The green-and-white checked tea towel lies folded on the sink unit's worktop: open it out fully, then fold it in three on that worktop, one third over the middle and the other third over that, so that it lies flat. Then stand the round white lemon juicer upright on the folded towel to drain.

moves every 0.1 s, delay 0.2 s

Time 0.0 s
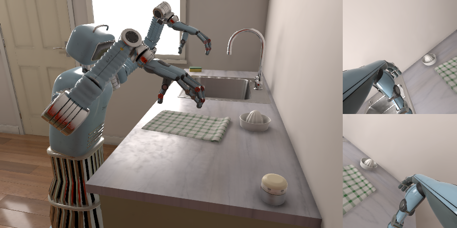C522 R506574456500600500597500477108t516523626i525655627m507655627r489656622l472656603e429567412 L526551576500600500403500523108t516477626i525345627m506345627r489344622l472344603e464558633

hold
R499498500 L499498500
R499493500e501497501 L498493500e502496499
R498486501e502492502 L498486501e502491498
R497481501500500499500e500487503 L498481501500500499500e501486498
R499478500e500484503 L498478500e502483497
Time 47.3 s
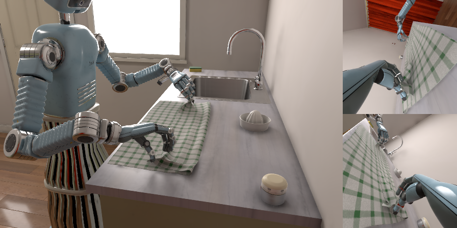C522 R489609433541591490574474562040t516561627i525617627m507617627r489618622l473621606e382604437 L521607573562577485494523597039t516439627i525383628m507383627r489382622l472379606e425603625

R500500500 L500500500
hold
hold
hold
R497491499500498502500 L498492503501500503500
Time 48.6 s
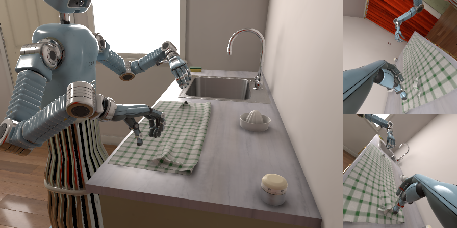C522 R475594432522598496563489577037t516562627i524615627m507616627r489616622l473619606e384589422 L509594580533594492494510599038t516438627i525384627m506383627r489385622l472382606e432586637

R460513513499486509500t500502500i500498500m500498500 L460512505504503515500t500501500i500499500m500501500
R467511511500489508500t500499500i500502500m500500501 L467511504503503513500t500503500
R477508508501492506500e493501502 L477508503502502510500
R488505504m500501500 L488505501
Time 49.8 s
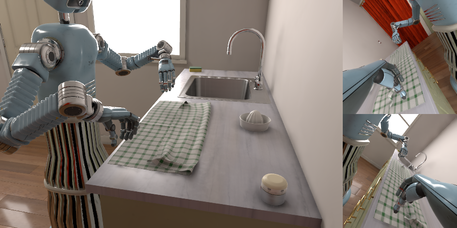C522 R460600439506600498547499588026t516568627i524610627m507610628r489610622l472613606e381587421 L493599581506600498497502600029t516434626i525388628m506389627r489388622l472385606e430582641

R545501500501505501500t500501500i500497500m500497500 L544501482500498502500t500498500i500502500m500501500
R546501500501505501500t500502498 L545501482500498501500t500499501m500501500
R546501500501505501500t501505498 L545501482499497501500t500498500
R544502500500505501500 L543502482499497501500t499502502
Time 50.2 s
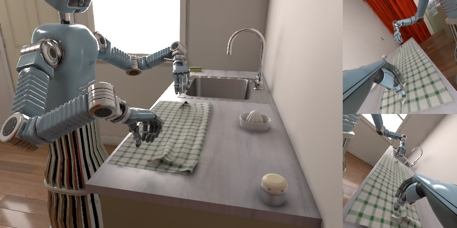C522 R480600438502600501552498585017t516572628i524606627m507606628r489606623l472608606e398584421 L513600573502600499494501600024t516431627i525391628m506391627r489391622l472388606e448580632

R531510499500504500500t500499500 L532510486500498500500t499502501
R516519498t499496500 L520518491t500500501
R505523498500502499500 L510523496
R499523498 L503524498
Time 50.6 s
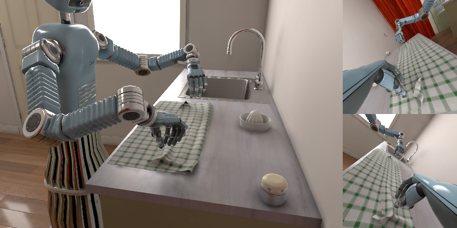C522 R494605438500600501556499583015t516574627i524605627m507605628r489606623l472608606e409583423 L527605567499600498492502600024t516431629i525391628m506391627r489391622l472388606e459578622

R495519495 L495519502
R491512493500499500500 L488511504
R489505491 L483505506500501500500
R489501491 L481502507
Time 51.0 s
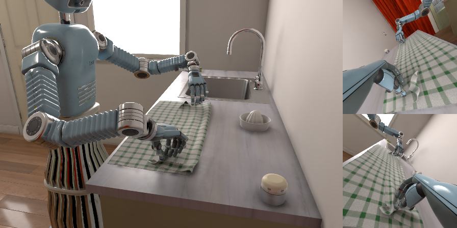C522 R492613436501600502557498582016t516573626i524605627m507605628r489606623l472608606e407586424 L526613568500600498491502600022t516430629i525391628m506391627r489391622l472388606e456582622

R490500491500499500500 L481500508
R490500491 L482500508500501500500
R490500491499499500500 L482500507
R490500491 L482500507
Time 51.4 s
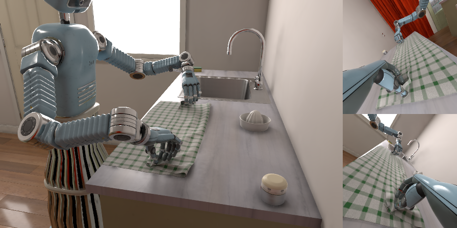C522 R488613432501600502556498583016t516573626i524605627m507605628r489606623l472608606e404585423 L517613571501600499493502600022t516430629i525391628m506391627r489391622l472388606e449584627

R489500491500499500500 L481500507500501501500
R489500492t500497502i500506500m500506500r500506500l500506500 L481499507i500499500m500499500r500499500l500499500
R487496493500499500500t501490500i500510500m500510500r500510500l500511500 L482496507500501500500t500506499i500493500m500493500r500493500l500493500
R485491495500497500500t502494498r500509500 L482491507
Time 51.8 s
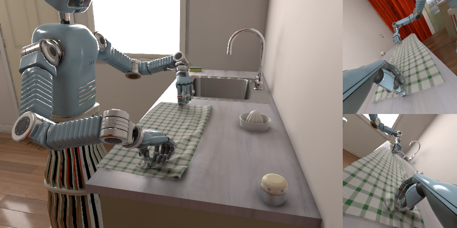C522 R483614428501600501555498584017t516573627i524606627m507606628r489607623l472609606e400585422 L509613574500600499494501600022t516430629i525391628m506391627r489390622l472388606e442585632

R482485499500496500500t501492498 L482485507t500505498
R480480504500496500500t499495501l500501500 L484481507t500502499i500499500m500499500r500499500
R475482510500495500500t498495503 L482482508500500500500
R470487514499494499500t500503500 L479486509500500498500
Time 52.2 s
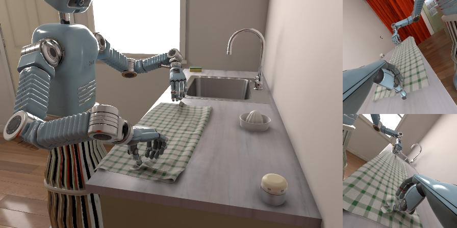C522 R475607428502600501550498586036t517562628i524615627m507615628r489616622l472619606e395583420 L502607577501600499494502600036t516437627i525385628m506385627r489384622l472381606e436584637

R465491519498494498500t500503498 L477490509500500497500
R463493521499494497500 L477494510500499497500
R470496517499495497500 L481496508500499498500
R479498512500496499500 L486497506500500499500
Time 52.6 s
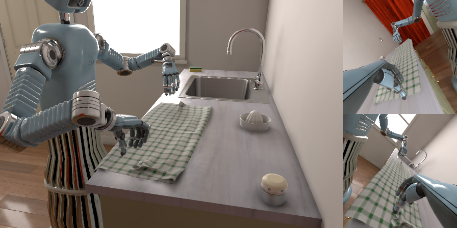C522 R461602435505600499542499591036t516563628i524615627m507615628r489616622l472619606e382585420 L492602582505600499493502600036t516437627i525385628m506385627r489384622l472381606e426583642

R490499507 L493499503
R497500502500499500500
L500500500500500500500
R500500500 L500500500
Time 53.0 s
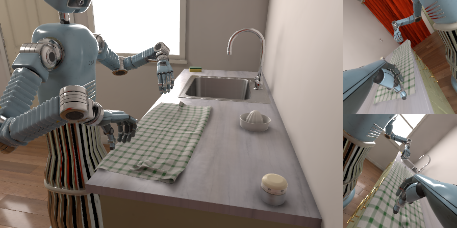C522 R455602439507600498539499592036t516563627i524615627m507615628r489616622l472619606e377586421 L488602583507600499493502600036t516437627i525385628m506385627r489384622l472381606e422583644

R502500500
R513500499501501501500
R526501498501503502500
R538501498501504502500
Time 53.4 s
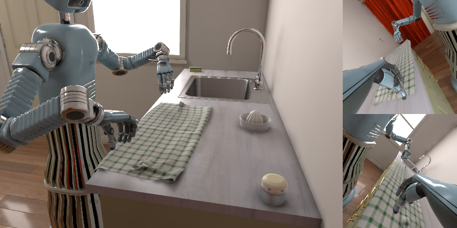C522 R457602438506600498540499592036t516563627i524615627m507615628r489616622l472619606e379586420 L488602583507600499493502600036t516437627i525385628m506385627r489384622l472381606e422583644

R546501497502504502500
R549501497502505502500
R547503497501505502500
R535509498500503501500
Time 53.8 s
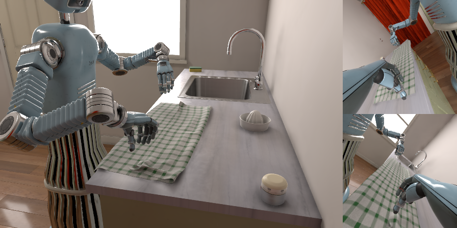C522 R476603437502600501545498589036t516563627i524615627m507615628r489616622l472619606e397583420 L488602583507600499493502600036t516437627i525385628m506385627r489384622l472381606e422583644

R522515499500502500500
R512519498
R507520498
R507517498
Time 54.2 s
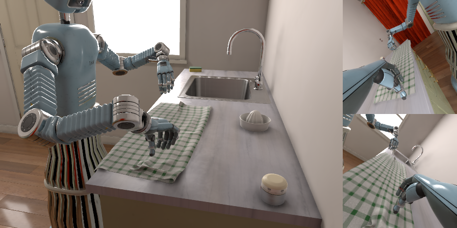C522 R488609436500600502548498588036t516563627i524615627m507615628r489616622l472619606e407583422 L488602583507600499493502600036t516437627i525385628m506385627r489384622l472381606e422583644

R509513499
R513507499
R516502498499499499500
R517500497499498499500
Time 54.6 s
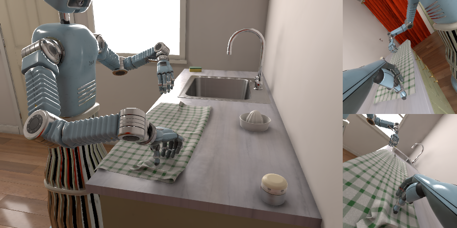C522 R492615435500600502548498588036t516563627i524615627m507615628r489616622l472619606e410584424 L488602583507600499493502600036t516437627i525385628m506385627r489384622l472381606e422583644

R516497497500498500500t500500499
R511487498
R504477500
R493473500499499499500t500499500
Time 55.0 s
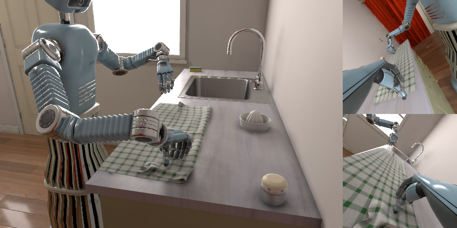C522 R499613434500600502546498589035t516564627i524615627m507615628r489616622l472619606e419579425 L488602583507600499493502600036t516437627i525385628m506385627r489384622l472381606e422583644

R482477499
R467486498500499499500
R454495497500498498500
R448498497499497498500
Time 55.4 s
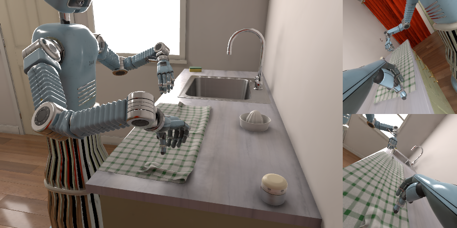C522 R491603434502600500545499590035t516563627i524615627m507615628r489616622l472619606e412579422 L488602583507600499493502600036t516437627i525385628m506385627r489384622l472381606e422583644

R448499497499497499500
R448499498500497499500
R449499498500498499500
R459500498500498499500
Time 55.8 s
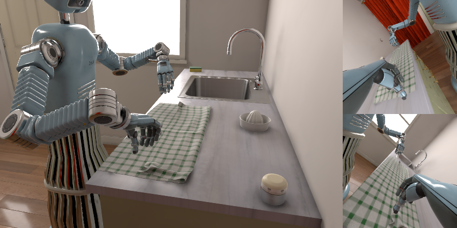C522 R468602433506600499541499591035t516563627i524615627m507615628r489616622l472619606e390583419 L488602583507600499493502600036t516437627i525385628m506385627r489384622l472381606e422583643

R471500498500498500500e470494497
R485500499e482491495
hold
hold
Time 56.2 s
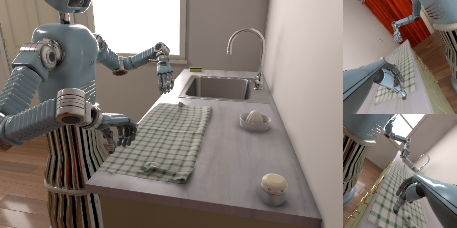C522 R455602432507600498540499592035t516563627i524615627m507615628r489616622l472619606e376582418 L488602583507600499493502600036t516437627i525385628m506385627r489384622l472381606e422583644

hold
R491506500500499498500 L495506491499503498500
R483514499500498496500 L490514482499506496500
R479520499501498495500 L487519478499507495500
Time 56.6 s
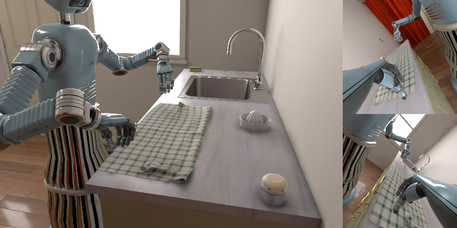C522 R454603432508600498539499592035t516563627i524615627m507615628r489616622l472619606e374582418 L488603582508600498494503600036t516437627i525385628m506385627r489384622l472381606e421584643

R479522499501497495500 L488521479498506496500
R486519500 L492519487499504498500
R495514500 L497514495
R500510500 L500510499
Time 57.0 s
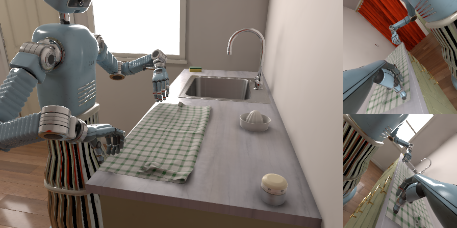C522 R446612432515599500535495593035t516563627i524615627m507615628r489616622l472619606e366587423 L483612573513599496503504600036t516437627i525385628m506385627r489384622l472381606e418590640

R500507500 L500507500
R500503500 L500504500
R500501500
hold
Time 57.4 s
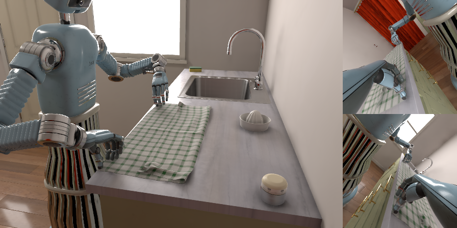C522 R446615432514599500535495593035t516563627i524615627m507615628r489616622l472619606e366588424 L483615573513599496504504600036t516437627i525385627m506385627r489384622l472381606e417591639

hold
R500501501t500505500i500495500m500495500r500495500l500495500 L500501499t501497499i500505500m500505500r500505500l500505500
R501501502 L500501498
R501501503i500495500m500495500r500495500l500495500 L500500498t500496499i500505500m500505500r500505500l500505500
R501501503t500504502i500495500m500495500r500495500l500495500 L500500497t500495502i500505500m500505500r500505500l500505500
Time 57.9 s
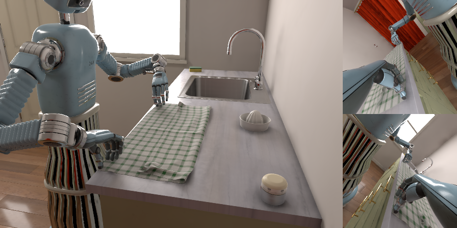C522 R446615432514599499535496593029t516566627i525612627m507611628r489612623l472615606e366588424 L483615572513599496504504600030t516435627i525388627m506388627r489388623l472385606e417591639

R501501503t500506500i500495500m500495500r500495500l500495500 L500501497t500495500i500505500m500505500r500505500l500505500
R501501503i500495500m500495500r500495500l500495500 L500501497t500494499i500505500m500505500r500505500l501505500
R502502503t501507498i500495500m500495500r500495500l500495500 L500501497i500505500m500505499r500505500l501505500
R502501503t501502499i500495500m500495500r500495500l500495500 L500500497i500505500m500505499r500505500l500505500
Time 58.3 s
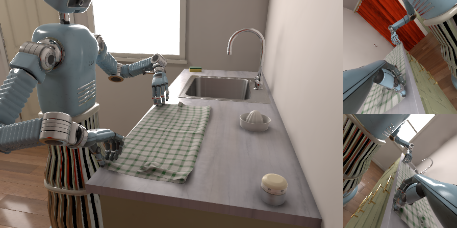C522 R446615433514599499535496594018t515572627i525606627m507605628r489606623l472609606e366589424 L483615571513599496503504600019t516429627i525394627m506394628r489394623l472391606e418591638

R501501503i500496500m500495499r500495500l500495500 L500500497i500505500m500505500r500505500l500505500
R501501503t500503499i500496500m500495499r500495500l500495500 L500501497i500505500m500504500r500505500l500505500
R501501503t500505500i500496500m500495500r500495500l500495500 L500501498t500497500i500505501m500504501r500505500l500505500
R501501503i500496500m500495500r500495500l500495500 L500500498t500495500i500505500m500505500r500505500l500505500
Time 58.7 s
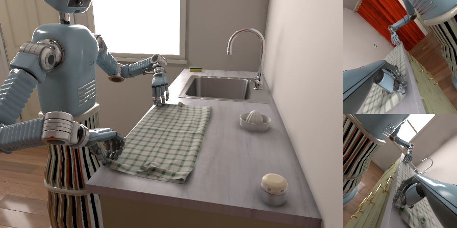C522 R447615435514599499535496593008t516575626i525601627m507599627r489600623l472602606e366589425 L483615570513599496504504600009t516425626i525399627m506400627r489400623l472397606e418592638

R501501503t501500500i500496500m500495500r500495500l500495500 L500501497i500505500m500505500r500505500l500505500
R501501503t500505498i500496500m500495500r500495500l501494500 L500501498t500502500i500506500m500505500r500505500l500505500
Ri500496500m500495500r500495500 L500501499t500494498i500506500m500505500r500505500l500505500
R501500501t500501500i500496501m500495500 L500500500t500498499i499506500m500505499
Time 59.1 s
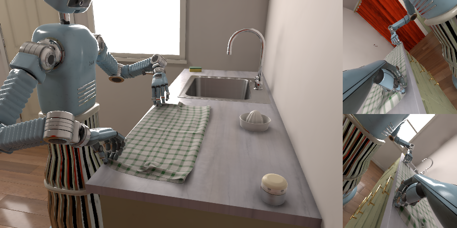C522 R447615436514599499535496593001t516578626i525596627m507594628r489593623l472596606e366589425 L483615569513599496503504600002t516423627i525405627m506405628r489406623l472404606e419592638

R502495500t500492502i500500501m500498499l500499500 L501495500t500495498i499501499m500500499
R503490500t501496501i499498500m499497499 L503490500t501492498i499502499m500501499
R504484499t501506497i499492498m499495498 L504484499t501490497i499503498m500502498
R504480499t501511496i499491498 L505480499
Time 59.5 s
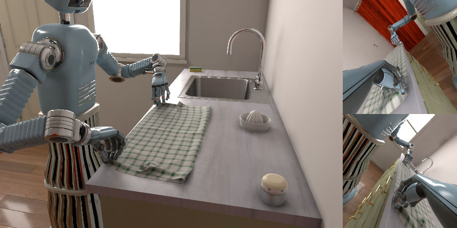C522 R448613436514599499535496593004t516573628i525594628m507591627r489590623l473593606e367589424 L483613568513599496504504600000t516422626i525407627m507405628r489410623l472407606e420591638

R504483499t500511497 L504483499t501489496i499507499m499507499
R503488499 L502488500
R501494500 L501494500
hold
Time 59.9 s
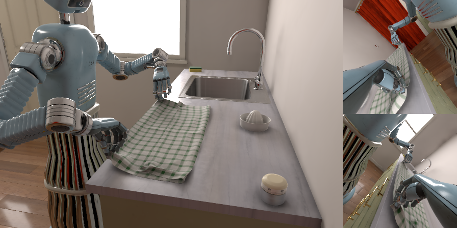C522 R450606435514599499535496593000t516575627i525590627m506591627r489590623l473593606e369586422 L485605568513599496504504600000t516421627i526408627m506406628r489410623l472407606e424588639

hold
hold
hold
hold
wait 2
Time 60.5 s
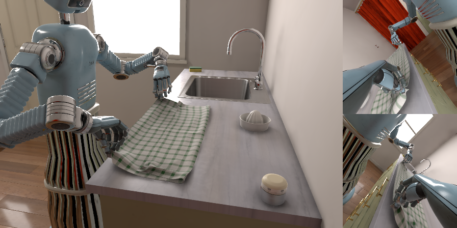C522 R450605436514599499535495593000t516576627i525590627m506591627r489590623l473593606e369586421 L485605568513599496504504600000t516421627i526408628m506406628r489410623l472407606e425588639

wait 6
R506493498500503501500 L505494499500500502500
R512486496500505502500 L512488498501499505500
R518481495500507503500 L518484497503498508500
R522478494501509504500 L522481497503498510500
R525479493501509505500 L525482496503498510500
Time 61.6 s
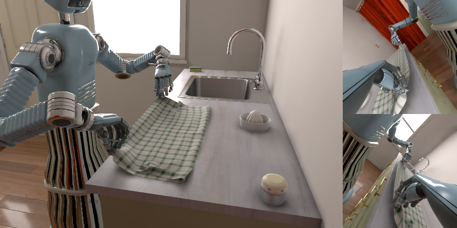C522 R453601434512599499540496591000t516576627i525590627m506591627r489590623l473593606e373583419 L489602567508600497503503600000t516421626i526408628m506406628r489410623l472407606e433585638

R528483493500509505500 L528485495503497510500
R530488493500509504500 L530489494503496509500
R531491493501509503500 L530493493503495509500
R532494493501509503500 L531495493503495509500
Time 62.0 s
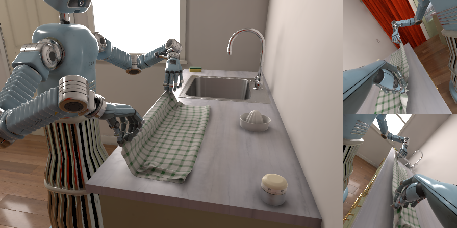C522 R465593431504600499553499585000t516576627i525590627m506591627r489590623l473593606e384577415 L500594565491600502499498600000t516421626i526408628m506406628r489410623l472407606e450577633

R533496493501508503500 L532496493503495508500
R533498493500508503500 L531498493503494508500
R532500493500509503500 L531500493504494508500
R530504493500509503500 L530503494504494508500
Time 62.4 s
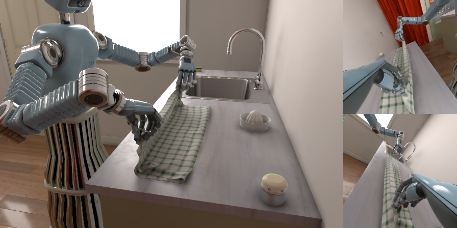C522 R479590428497600500563502577000t516576627i525590627m506591627r489590623l473593606e396573414 L513592562476597505492493599000t516421626i526408628m506406628r489410623l472407606e463571623

R528508494500508503500 L527507494504493507500
R524512495500507503500 L523511495504493507500
R521514496500507503500 L520513496504493506500
R519517496500507503500 L517515496504493506500
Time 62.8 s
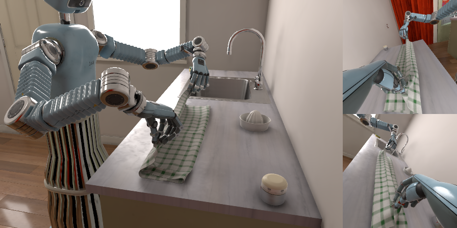C522 R492593425491600502572505569000t516576627i525590627m506591627r489590623l473593606e407571416 L525594559463592508484485598000t516421626i526408628m506406628r489410623l472407606e473566612

R517518496500507502500 L516516497503493506500
R517518496499507502500 L517517497503493505500
R516517497499506503500 L516516497504493505500
R513514498500505502500 L513513497504494504500
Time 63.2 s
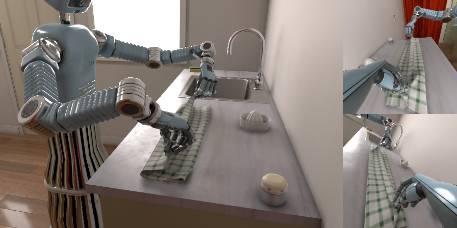C522 R500600423486599503579509561000t516576627i525590627m506591627r489590623l473593606e413572418 L533601558452587508476478595000t516421626i526408628m506406628r489410623l472407606e478563603

R509510498500504501500 L509509498503496503500
R504505499499502501500 L504504500501498501500
hold
L500500501
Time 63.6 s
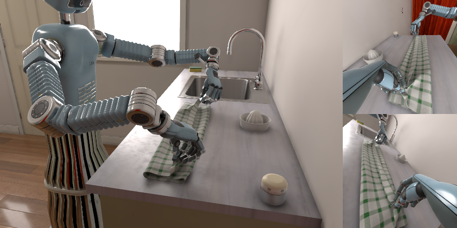C522 R505606422483598504583512555000t516576627i525590627m506591627r489590623l473593606e416573420 L537606557445583508471472591000t516421626i526408628m506406628r489410623l472407606e481559596

hold
hold
hold
hold
hold
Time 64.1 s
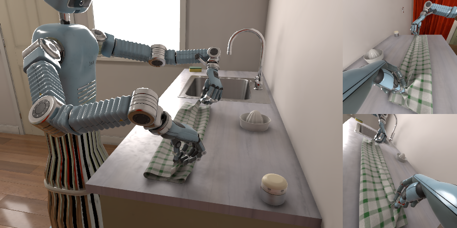C522 R505606422483598503583513555000t516576627i525590627m506591627r489590623l473593606e416573420 L538606557446584508470472591000t516421626i526408628m506406628r489410623l472407606e481559596

R503499499501501502500 L503499500501499499500
R506499498501502505500 L506499499502497499500
R509500497501503508500 L509499499502496498500
R511499497501503510500 L510498499502496497500
R510499497501503508500 L508498499502496498500
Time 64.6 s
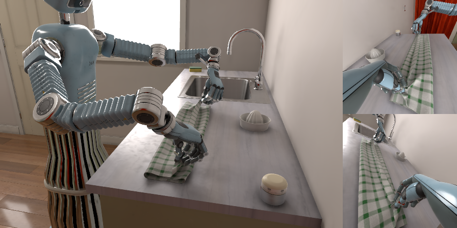C522 R507606421476597506583518553000t516576627i525590627m506591627r489590623l473593606e422569422 L540606556447585507466471590000t516421626i526408628m506406628r489410623l472407606e482559596

R506499498500502506500 L506499499501497498500
R502499499
L500499501
L500499501
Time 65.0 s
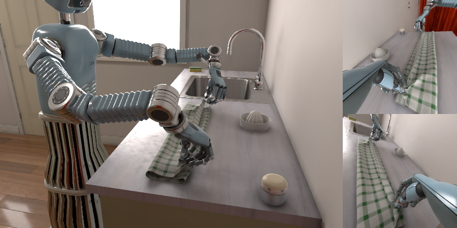C522 R510606420466594508582525551000t516576627i525590627m506591627r489590623l473593606e430564424 L543606556449586507462470587000t516421626i526408628m506406628r489410623l472407606e482558595

hold
hold
hold
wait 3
R500499499m500496499r500501500 L500499501t501490496m500505498
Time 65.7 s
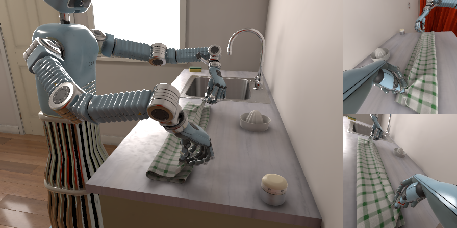C522 R510606420467594507582525551000t516576627i525590627m506591627r489590623l473593606e430564424 L543606556449586507462470588000t516421626i526408628m506406628r489410623l472407606e482558595

R501498498t500504499i500503500m500504500r500507501l499507501 L501499501t501497499i499498500m500498499r500493501l499493501
R501498498t500494501i501516501m500515501r500512501l499516501 L502498501t500508500i500486500m500486499r500488501l499485502
R501498498t500489501i501521501m500518500r500517500l500521500 L502498502t501513501i500479500m500481499r500483500l500483501
R501498498t500488501i500520500m500516500r500519499l501516499 L502498502i500480499r500481499l500486500
R501498499t500492500i499511499m500511499r500512499l501510499 L502498501t500511501i499489500m500491500r500488499l501488498
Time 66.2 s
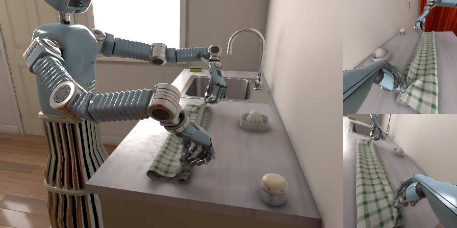C522 R510605419467594507582525551010t516574627i526600628m507601628r489599623l472605607e431563425 L544605556449586507462471588008t516423626i526400628m506398628r489401623l471396608e483556594

R501498499r500507499 L501498501501500500500i499496500m500496500r500493499
R501497498t500497498 L501497502t500502500r500497500
R500492498500500498500t500499498 L501492502500498496500t499504499
R498486498499501495500t500501498 L500486503500496492500t500498498
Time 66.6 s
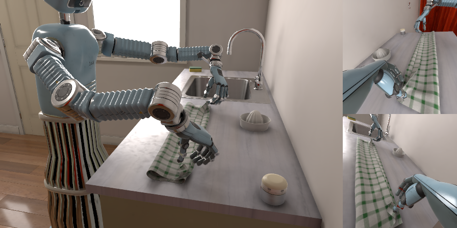C522 R511604419467594507582525551036t516563629i525615627m507615627r489615622l473618606e432561425 L545604557449586507462470587037t516439630i525385628m506385627r489385622l472382606e483554593

R496479498498501492500 L497480505499496489500t500499499
R495476497497501490500 L495475505498496486500
R493477497498501489500 L493475505498497485500
R491478498498500489500t500499500 L492477505497498486500
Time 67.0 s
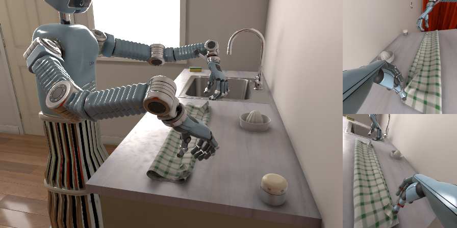C522 R511597418476597505585519549036t516564627i525615627m507616627r489616622l473618606e425563421 L545597558461592505453476585037t516438627i525385628m506385627r489384623l472382606e476562608

R492482499498500492500 L493482504497499489500
R495488500499500495500 L495488503498500492500
R498494500500500497500 L498494501
L499499500500500499500
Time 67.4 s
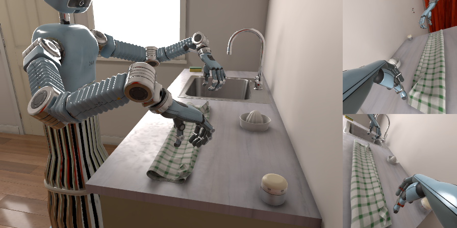C522 R508589417490599502587508548036t516564627i525615627m507616627r489616622l473618606e417566417 L543588560480598501447489584036t516437627i525385628m506385627r489384623l472382606e470565618

hold
hold
hold
Lt516492499i501486502m500494502r500499500
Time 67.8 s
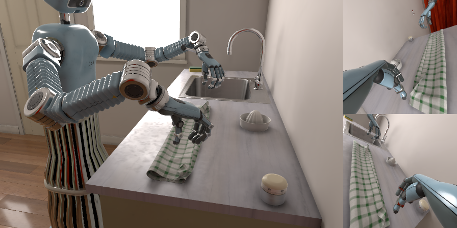C522 R508588417492600502587507548036t516563627i525615627m507616627r489616622l473618606e416566417 L543588560483599500447490584036t516437627i525385628m506385627r489384623l472382606e469565619

Lt543473488i503456497m500467506r499486503l499495501
Lt553454468i503431479m500429494r497457503l494478498
Lt535444448i502435465m498419474r494427481l488460488
Lt503450446m498440464r493430461l487459481
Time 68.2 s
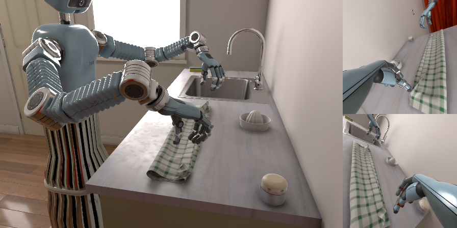C522 R508588417491600502587507548036t516563627i525615627m507616627r489616622l473618606e416566417 L543588560483598500447490584053t559412616i528339624m507347634r488365627l470373607e469565619

Lt487469466i500487485r495459466l490468475
Lt488488488i501493490r498492491l496488488
Lt494498501i501500500m500506507r500504506l498496494
Lt495505511i503510514m500558539r502531529l501510510
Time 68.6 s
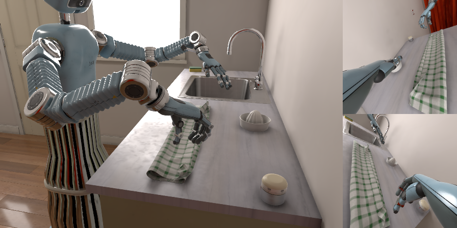C522 R508588417491600502587507548036t516563627i525615627m507616627r489616622l473618606e416566417 L543588560483598500447490584053t563363563i528300594m505287599r481297593l457328582e469565619

Lt488510517i503526529m500624524r506600531l508555531
Lt479515518i503524524m501634461r509633482l519603508
Lt479513512i501522519m502585437r507602442l519597465
Li500510508r503539439l517552444
